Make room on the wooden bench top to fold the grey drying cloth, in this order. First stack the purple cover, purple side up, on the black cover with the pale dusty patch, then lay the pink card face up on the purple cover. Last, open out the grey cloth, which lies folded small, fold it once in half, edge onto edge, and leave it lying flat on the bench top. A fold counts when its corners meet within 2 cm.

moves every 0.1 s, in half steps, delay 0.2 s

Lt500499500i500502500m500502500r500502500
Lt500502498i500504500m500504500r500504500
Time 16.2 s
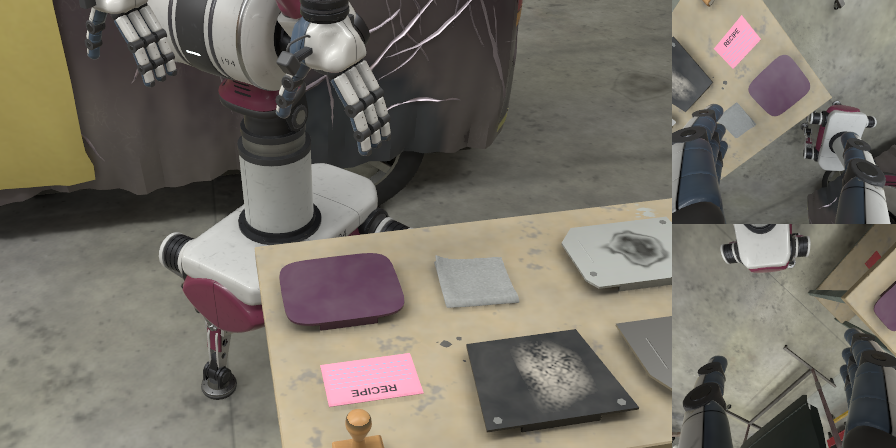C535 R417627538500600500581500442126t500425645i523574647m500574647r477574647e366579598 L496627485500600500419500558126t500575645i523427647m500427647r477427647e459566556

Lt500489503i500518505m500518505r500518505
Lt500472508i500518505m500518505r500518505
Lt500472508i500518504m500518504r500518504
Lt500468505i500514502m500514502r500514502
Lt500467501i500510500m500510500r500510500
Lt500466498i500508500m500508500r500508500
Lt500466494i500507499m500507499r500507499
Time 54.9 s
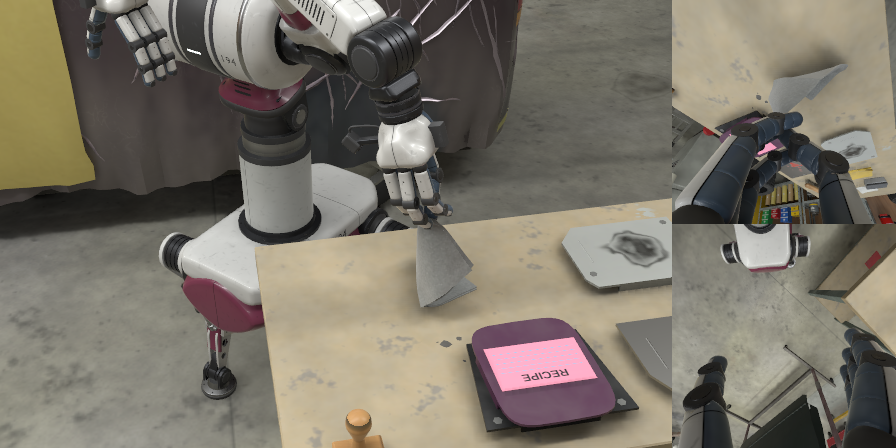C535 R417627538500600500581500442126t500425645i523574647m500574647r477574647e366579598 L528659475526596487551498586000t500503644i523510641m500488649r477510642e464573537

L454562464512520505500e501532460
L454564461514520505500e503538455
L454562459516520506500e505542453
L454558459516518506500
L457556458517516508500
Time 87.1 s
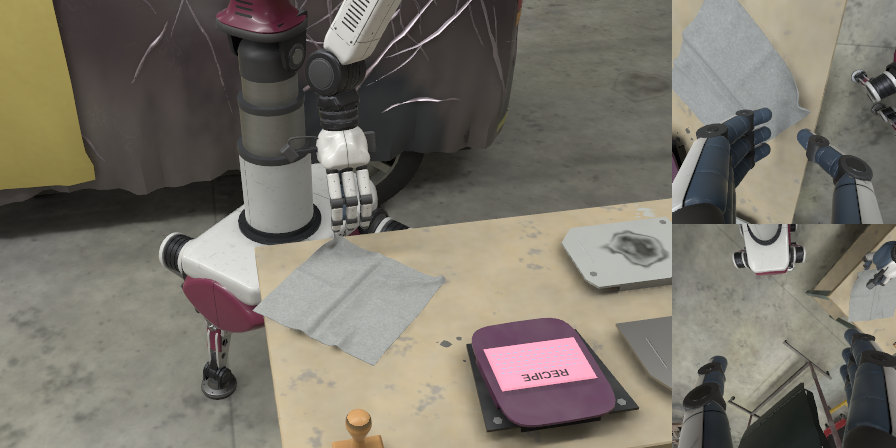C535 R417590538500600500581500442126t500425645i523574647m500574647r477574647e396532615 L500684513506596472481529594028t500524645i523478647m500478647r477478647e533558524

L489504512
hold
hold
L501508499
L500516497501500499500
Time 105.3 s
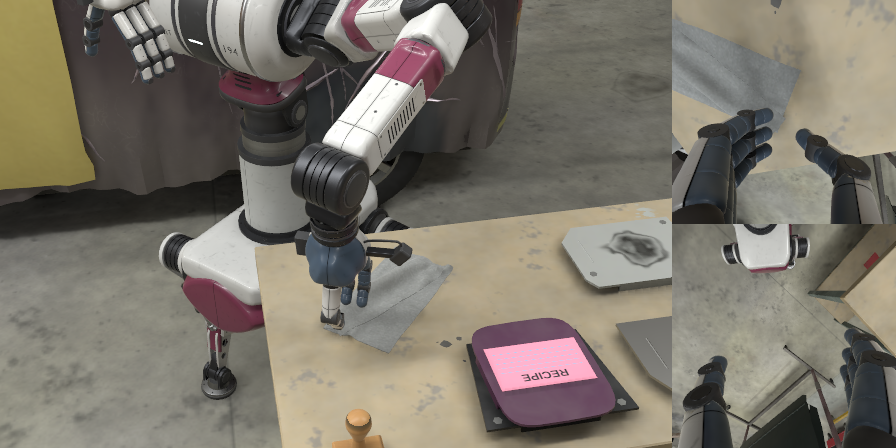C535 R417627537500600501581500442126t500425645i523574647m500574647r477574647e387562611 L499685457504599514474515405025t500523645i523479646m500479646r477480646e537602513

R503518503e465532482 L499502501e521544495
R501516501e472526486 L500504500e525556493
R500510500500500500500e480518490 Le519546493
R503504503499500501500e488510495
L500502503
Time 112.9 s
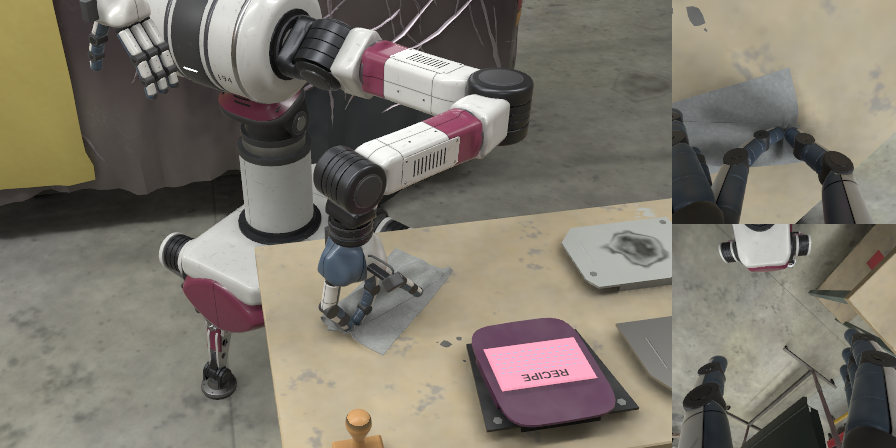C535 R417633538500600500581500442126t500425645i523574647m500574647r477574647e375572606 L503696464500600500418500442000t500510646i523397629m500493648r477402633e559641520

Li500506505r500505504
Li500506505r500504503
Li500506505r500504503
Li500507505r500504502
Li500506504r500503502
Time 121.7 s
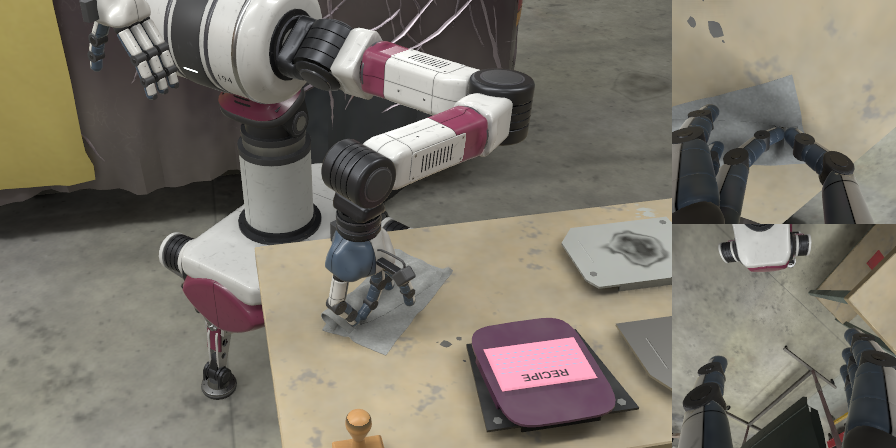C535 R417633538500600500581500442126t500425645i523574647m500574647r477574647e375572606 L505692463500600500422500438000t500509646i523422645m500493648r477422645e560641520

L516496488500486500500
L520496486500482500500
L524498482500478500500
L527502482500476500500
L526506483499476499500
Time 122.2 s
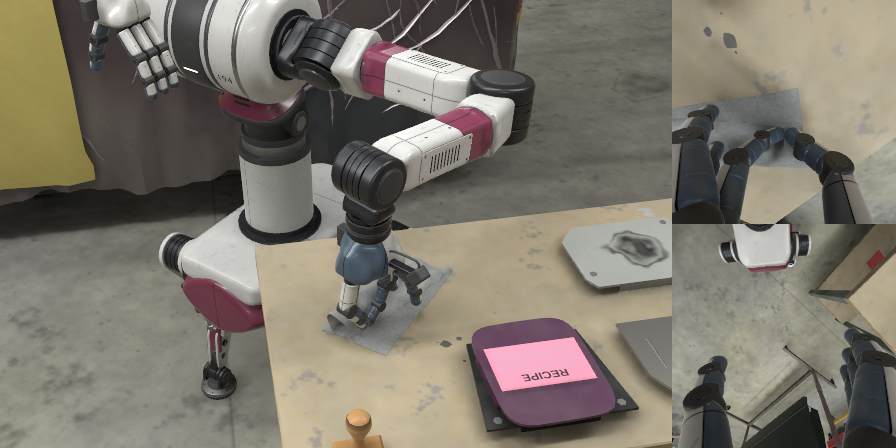C535 R417633538500600500581500442126t500425645i523574647m500574647r477574647e375572606 L509691460500600500429500429000t500509646i523422645m500493648r477422645e560642520

L522508485499476499500
L518508486500480500500
L514506491500486500500
L508504494500492500500
hold
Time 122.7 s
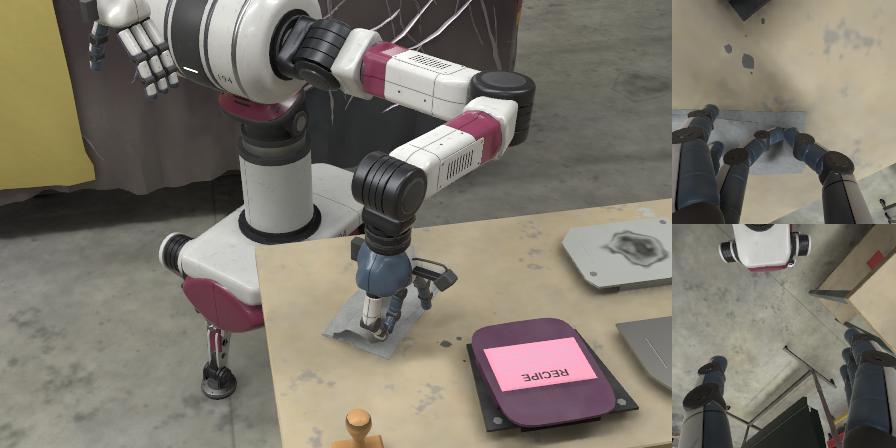C535 R417633538500600500581500442126t500425645i523574647m500574647r477574647e375572606 L515693456499600500445500417000t500509646i523422645m500493648r477422645e560642521

L500500500
hold
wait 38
L505502497501498499500
L510502495
L512504492500496500500
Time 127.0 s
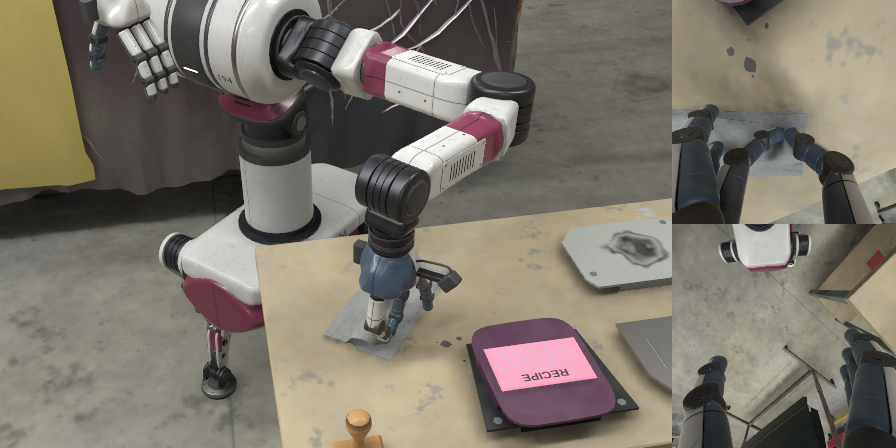C535 R417633538500600500581500442126t500425645i523574647m500574647r477574647e375572606 L515693455500600500447500415000t500509646i523422645m500493648r477422645e560642521

L514506491499496499500
L511508494
L507508495
L504506498
hold
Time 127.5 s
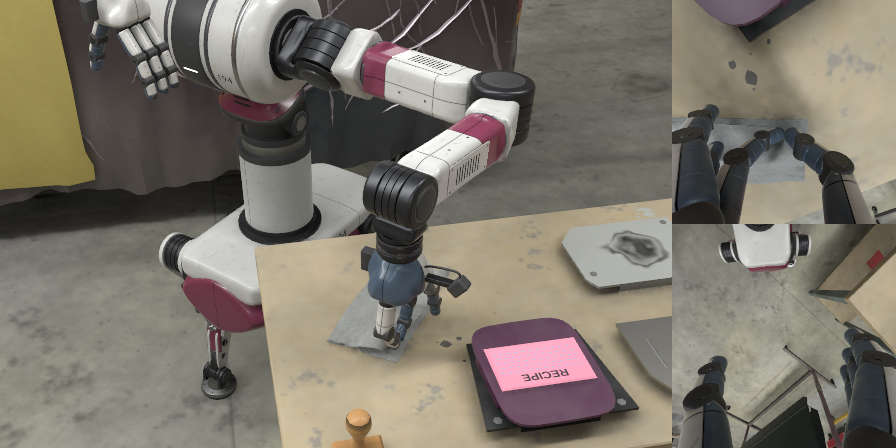C535 R417633538500600500581500442126t500425645i523574647m500574647r477574647e375572606 L518695453501600500449500414000t500509646i523422645m500493648r477422645e560642521

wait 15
Lt500491496i500497499m500516492r500497499
Lt500500498i500488494m500504496r500487493
Lt500509499i500479487m500491498r500484491
Lt500512500m500488499r500482489
Lt500513500i500487491m500486500r500485489
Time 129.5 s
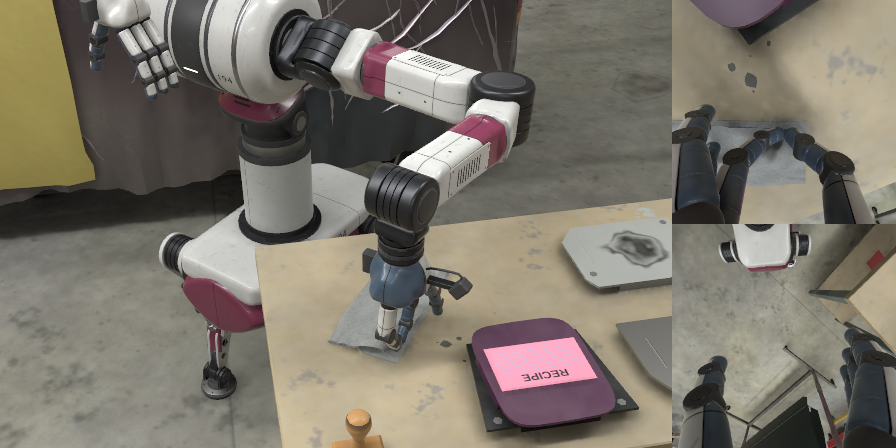C535 R417633538500600500581500442126t500425645i523574647m500574647r477574647e375572606 L519695453501600500449500414000t500510645i523416642m500493647r477416642e560643521

Lt500507500i500492494m500491500r500490492
Li500495496m500497500
Lr500496496
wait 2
L500484500t500506500m500495500r500497498
L500462500t500511500m500489500
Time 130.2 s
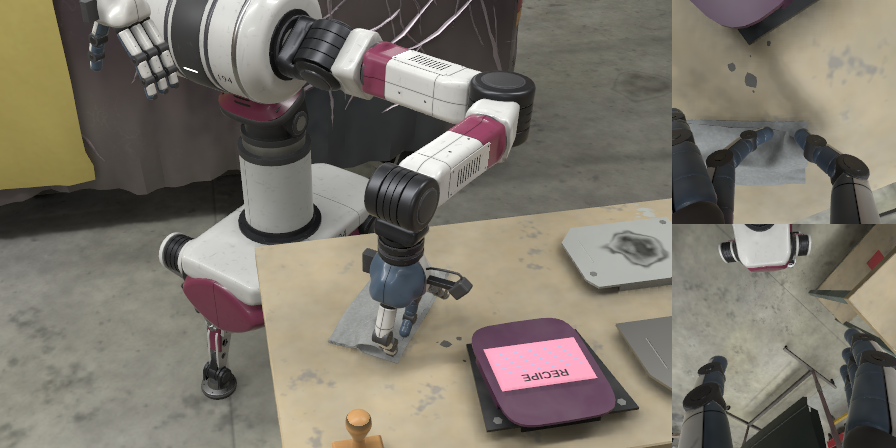C535 R417633538500600500581500442126t500425645i523574647m500574647r477574647e375572606 L519695453501600500449500414023t500521645i523398629m500481646r477400632e560643521

L500438506r500497497
L502422515r500499499
L505420531r500499499
L505424542
L505432545
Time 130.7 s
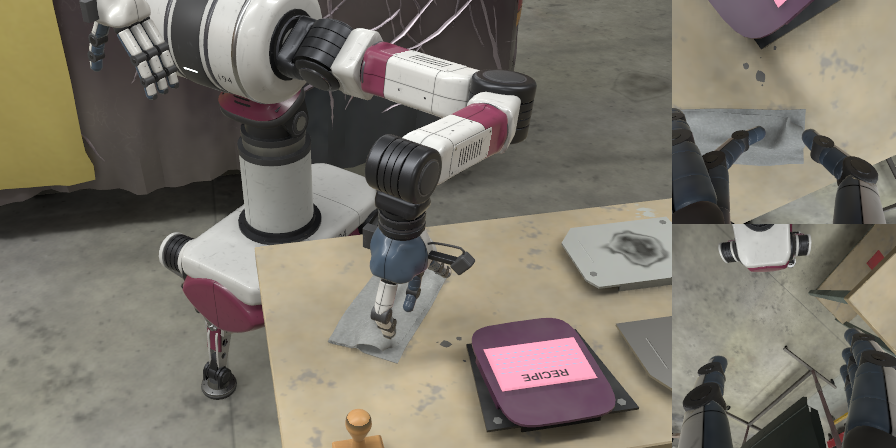C535 R417633538500600500581500442126t500425645i523574647m500574647r477574647e375572606 L519683455500600500449500414042t500530645i523398629m500471647r477398629e560641521

L505444539
L503466524
L501484511e501492501
L500492506e501490501
L502494507e500498500
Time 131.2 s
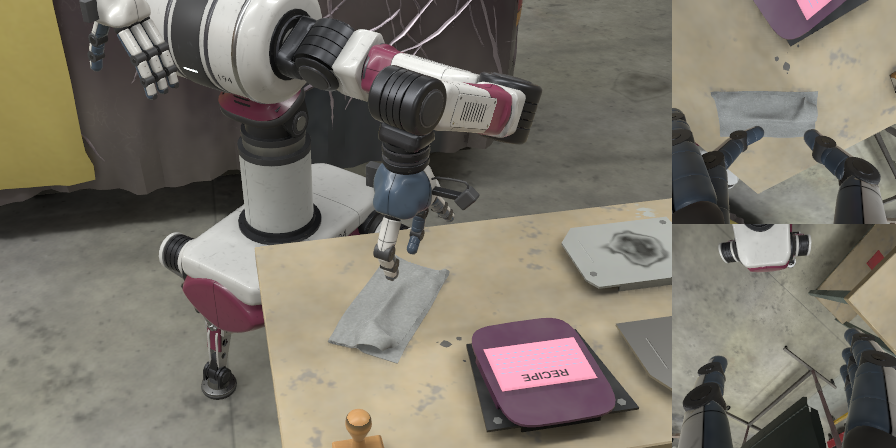C535 R417633538500600500581500442126t500425645i523574647m500574647r477574647e375572606 L520667464500600499449499414044t500532645i523398629m500470647r477397629e562643523

L502494507e501504499
L500494503e500502500
L500492503e500498500
Le500498500
Le501500499
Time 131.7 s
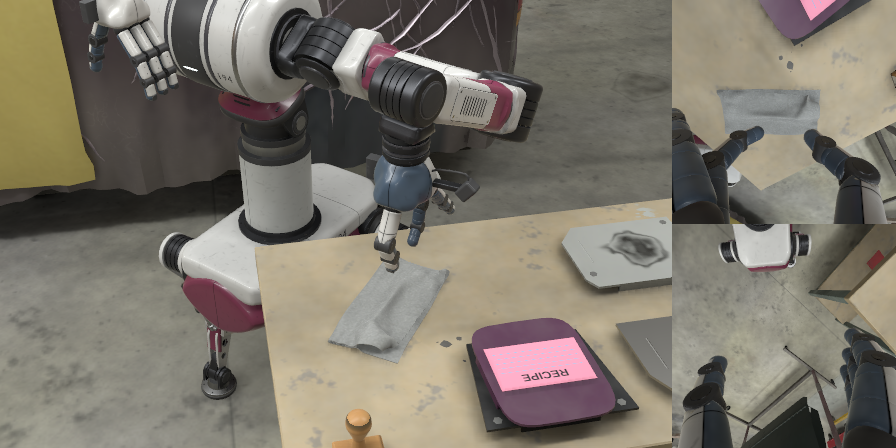C535 R417633538500600500581500442126t500425645i523574647m500574647r477574647e375572606 L520666466501600500449500414044t500532645i523398629m500470647r477397629e562643523

Le500502497
Le500502497
Le501500499
Le500500500
Le500500500
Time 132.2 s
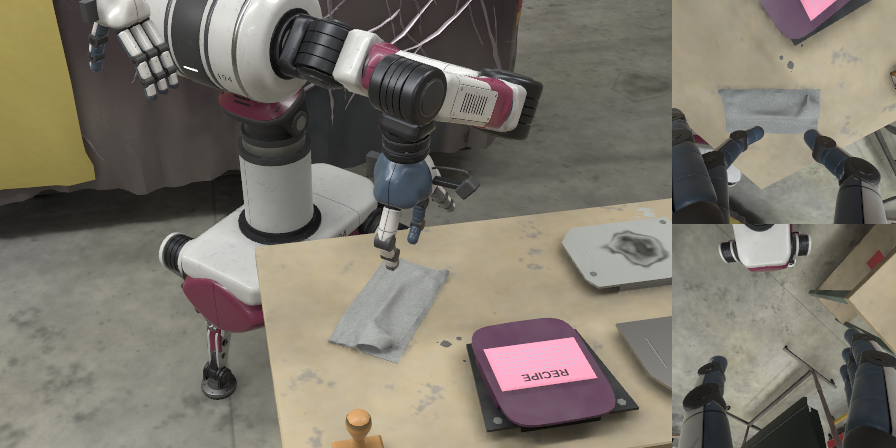C535 R417633538500600500581500442126t500425645i523574647m500574647r477574647e375572606 L520665466501600500449500414044t500532645i523398629m500470647r477397629e562642524

Le501500499
Le500500500
Le500500500
hold
hold
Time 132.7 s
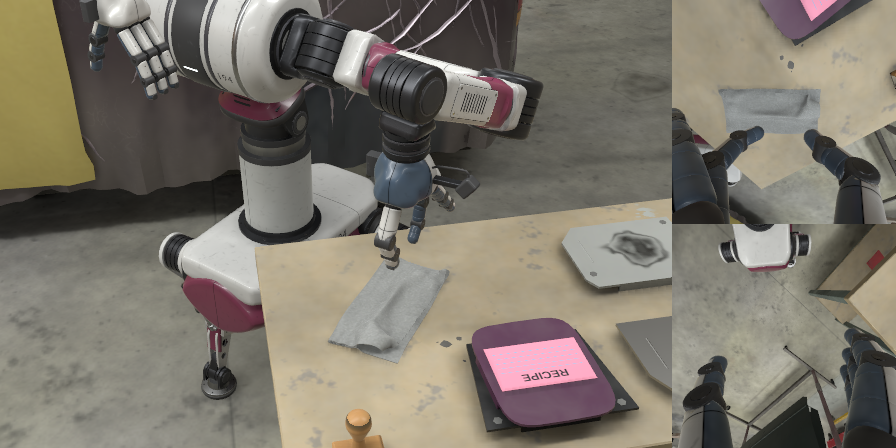C535 R417633538500600500581500442126t500425645i523574647m500574647r477574647e375572606 L520665466501600500449500414044t500532645i523398629m500470647r477397629e562642524

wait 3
L498514490
L496530478503498500500
L497546465505496497500
L495556458508496497500
L493558454514494494500
L490554454516494491500
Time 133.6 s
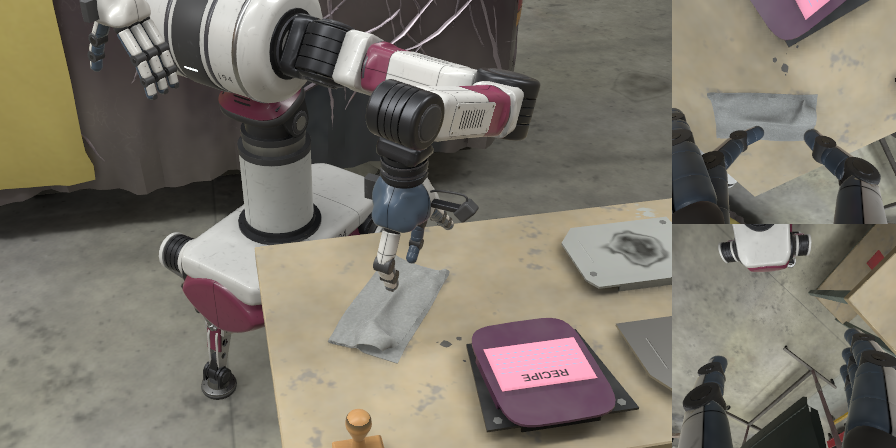C535 R417633538500600500581500442126t500425645i523574647m500574647r477574647e375572606 L520672461502600503451504413044t500532645i523398629m500470647r477397629e561641522

L491542459521494489500
L491530468522496487500
L493520475522496487500
L493516481518498489500
L496512486512498492500
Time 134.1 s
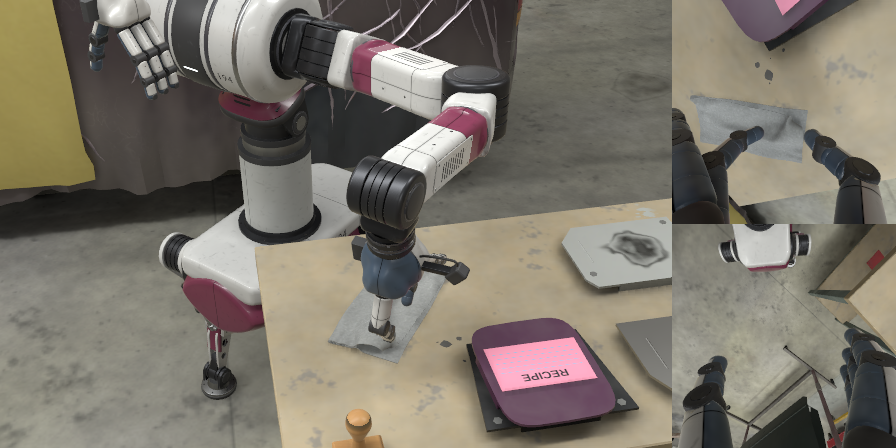C535 R417633538500600500581500442126t500425645i523574647m500574647r477574647e375572606 L518684450511596524457526414044t500532645i523398629m500470647r477397629e545634508

L498510490507498495500
L500506494503500497500
L500502497501500499500
hold
hold
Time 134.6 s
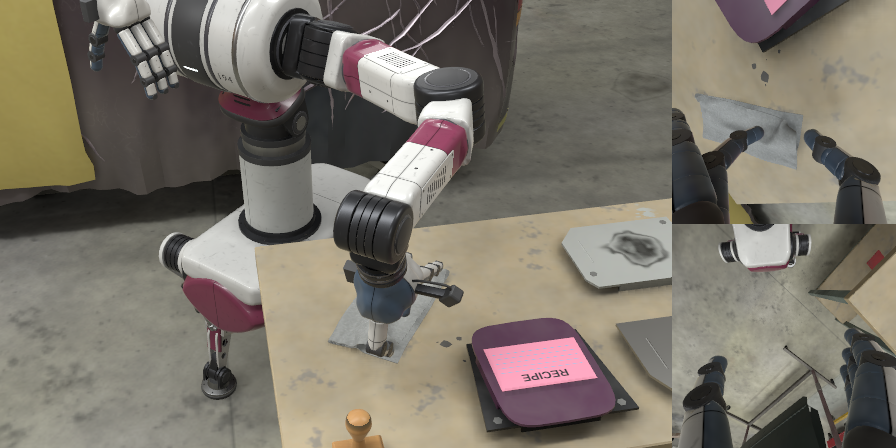C535 R417633538500600500581500442126t500425645i523574647m500574647r477574647e375572606 L517686448515594531459534416044t500532645i523398629m500470647r477397629e539633504

L493506505
L486514509
L479522511
L477524511
L475524513
